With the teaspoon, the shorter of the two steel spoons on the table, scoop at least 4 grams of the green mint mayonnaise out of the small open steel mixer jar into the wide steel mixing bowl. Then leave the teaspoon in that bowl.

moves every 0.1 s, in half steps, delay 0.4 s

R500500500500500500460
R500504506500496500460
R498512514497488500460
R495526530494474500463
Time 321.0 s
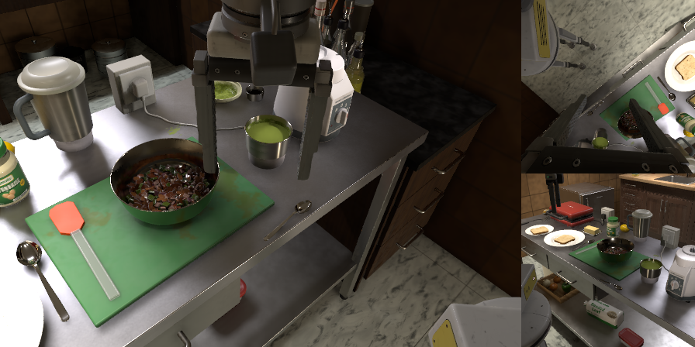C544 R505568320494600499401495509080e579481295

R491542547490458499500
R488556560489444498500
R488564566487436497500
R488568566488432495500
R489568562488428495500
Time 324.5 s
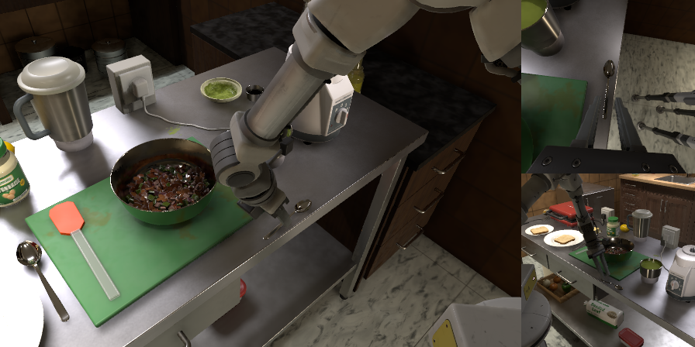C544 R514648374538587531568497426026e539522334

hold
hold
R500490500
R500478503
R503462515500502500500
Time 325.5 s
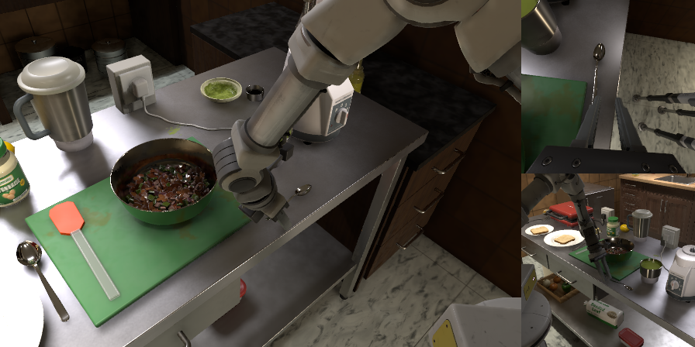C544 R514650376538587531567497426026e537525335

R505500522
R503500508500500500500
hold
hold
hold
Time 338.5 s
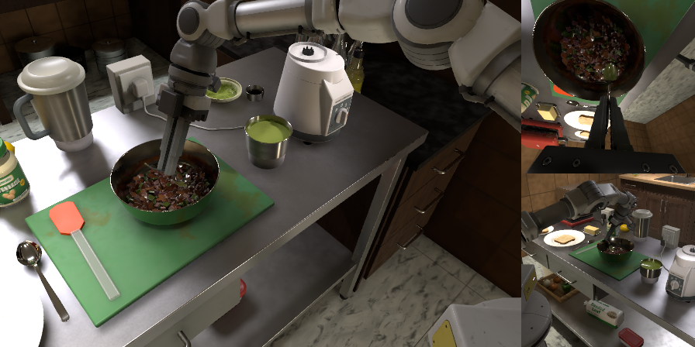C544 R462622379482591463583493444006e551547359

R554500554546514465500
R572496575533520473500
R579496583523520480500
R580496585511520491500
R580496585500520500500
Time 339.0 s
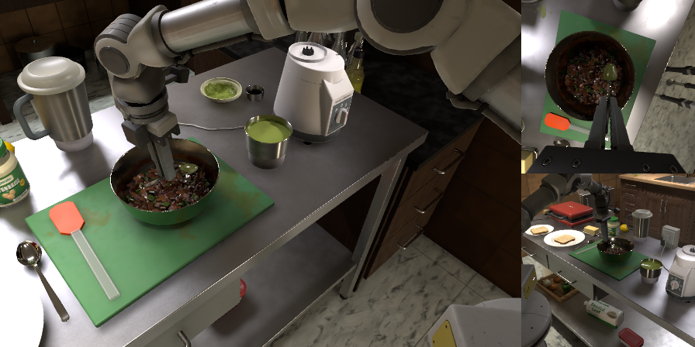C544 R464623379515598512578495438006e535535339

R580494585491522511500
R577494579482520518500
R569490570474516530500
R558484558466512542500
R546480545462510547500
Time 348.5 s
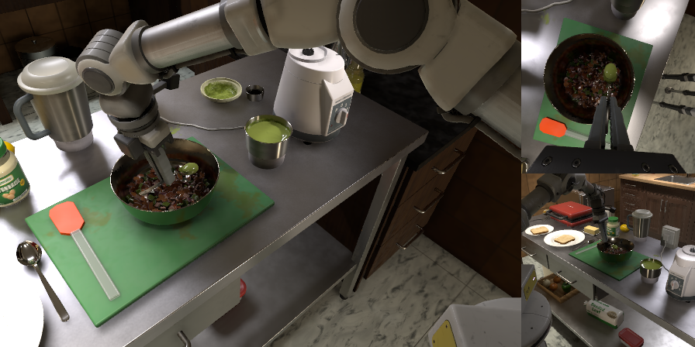C544 R461624376516598512579495439006e530536333

R511496520439500540500
R514498523441500541500
R514502523445500540500
R514504523450500534500
R511504515464500524500
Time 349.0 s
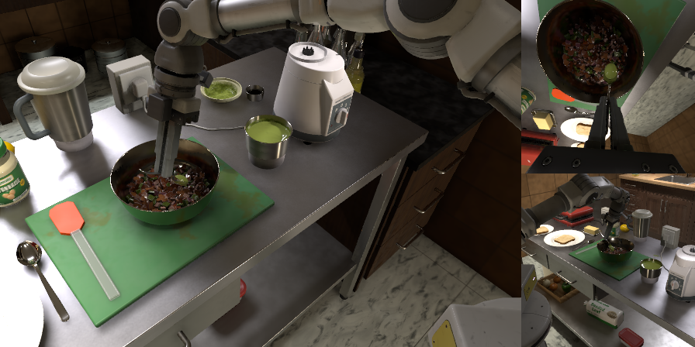C544 R462622378484592464583493444006e547541353

R508504509476500516500
hold
R502502501
hold
hold
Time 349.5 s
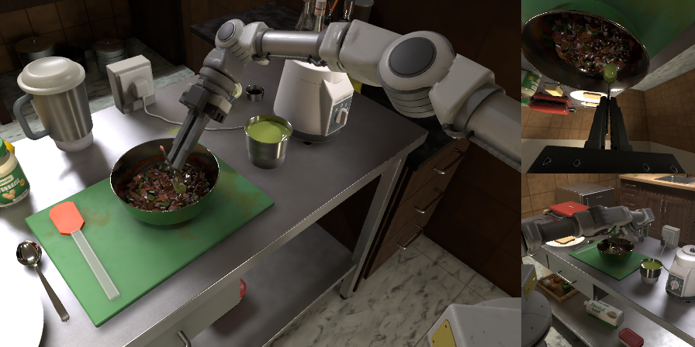C544 R466624384462563432584494447006e554566363

hold
hold
hold
hold
hold
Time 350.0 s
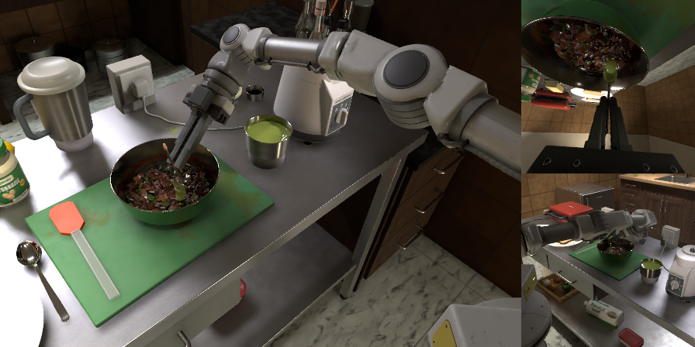C544 R466624385461560430585494447006e553570363

hold
hold
hold
hold
hold
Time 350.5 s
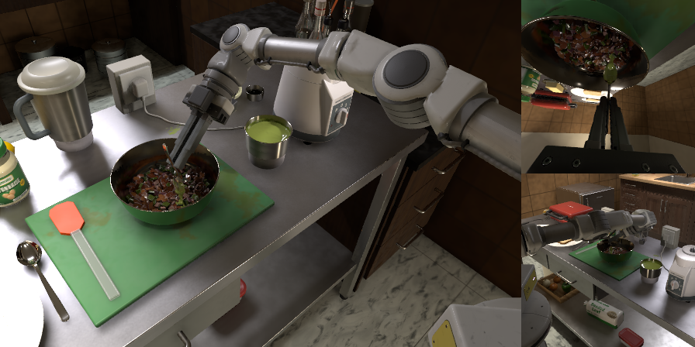C544 R466624385461560430585494447006e553570363

hold
hold
hold
hold
hold
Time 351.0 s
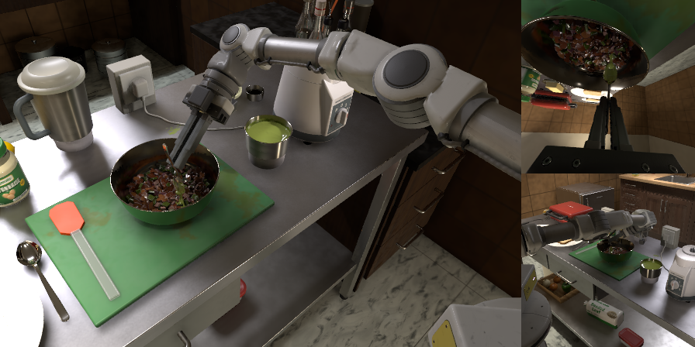C544 R466624385461560430585494447006e553570363

R494502498507500495500
R487504494515500489500
R478508486528500482500
R472514484539500476500
R467518483545500470500
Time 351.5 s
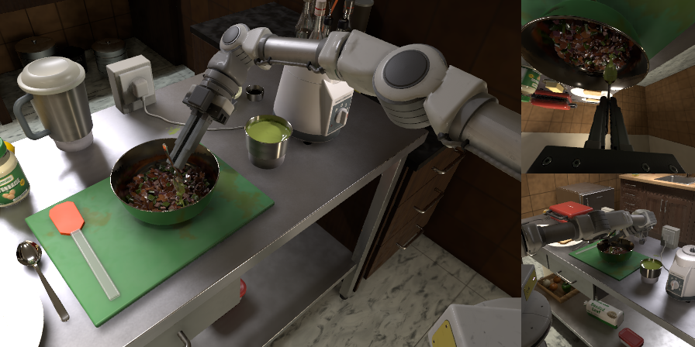C544 R466624385461560430585494447006e553570363

R465522483547500467500
R466524484549500468500
R468524485547500470500
R472528486545500473500
R475532489539500476500
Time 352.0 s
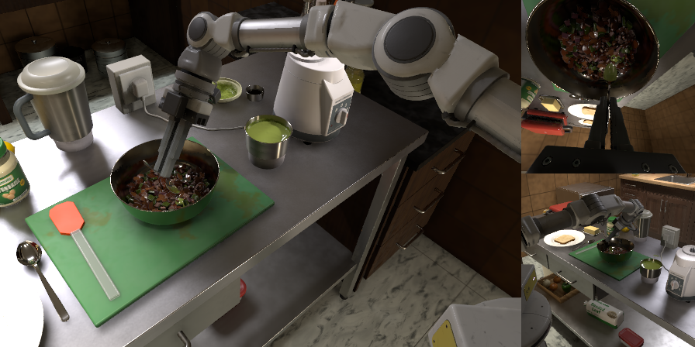C544 R459626380475583450583493445006e549558359

R485532493528500482500
R493528496515500489500
R498524499
R500516500503502500500
hold
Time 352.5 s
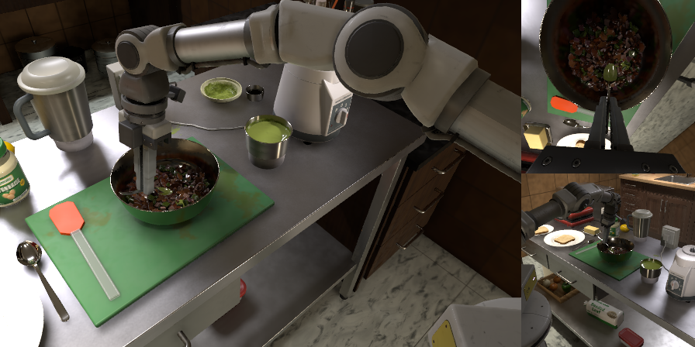C544 R452632376496599484582494443006e534551345

R500502500500500500500
hold
R500502497
hold
hold
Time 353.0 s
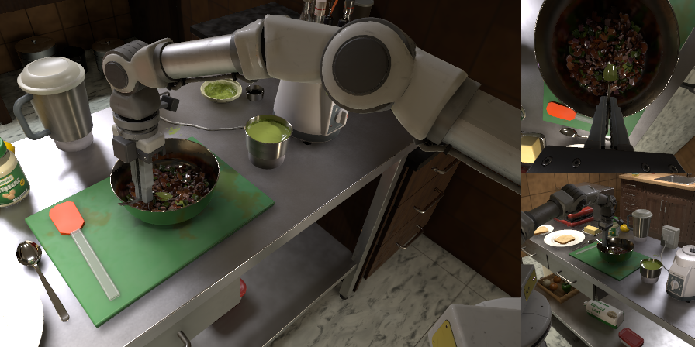C544 R451636375499599489581495442006e531553342

R500500500500500500517
hold
hold
hold
hold
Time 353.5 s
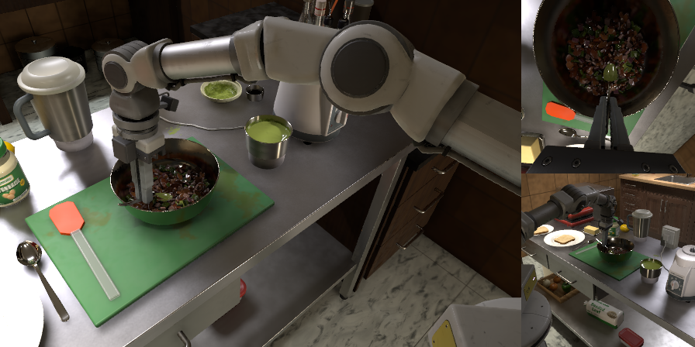C544 R451636375500599489582494442008e531554342

hold
hold
R499494502
R499484502
R500470500
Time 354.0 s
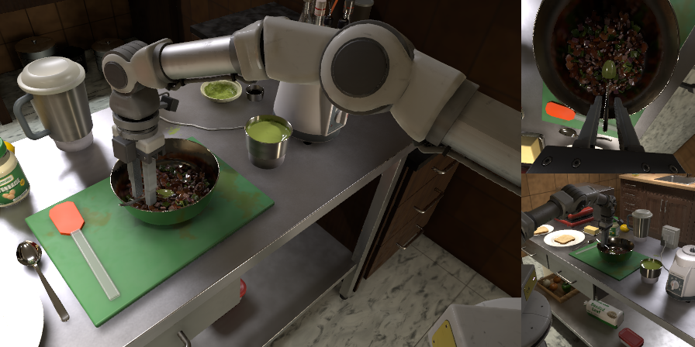C544 R451636375500599489582494442023e531554342

R500456497
R497440495501500498500
R494426489505500497500
R486416480511500494500
R482410474512500492500
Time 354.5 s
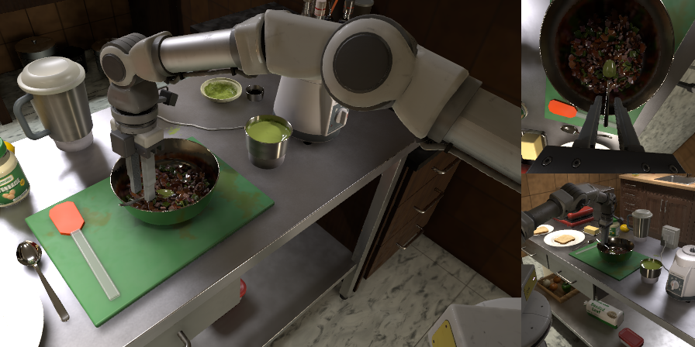C544 R451632375499599489582494442023e531552342

R484416473511500491500
R487426478511500491500
R490446484508500494500
R494464489505500497500
hold
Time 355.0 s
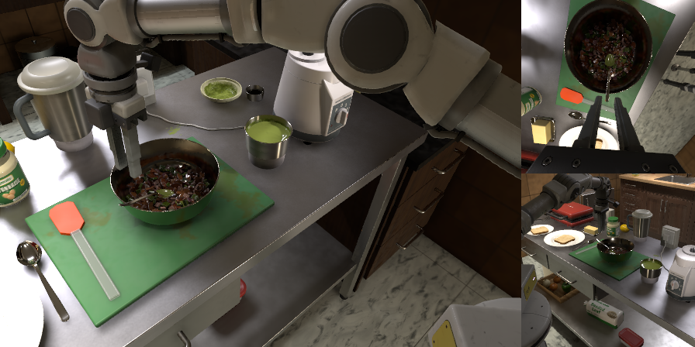C544 R448613371503600495581495442023e529543336

hold
hold
hold
R500500500
hold
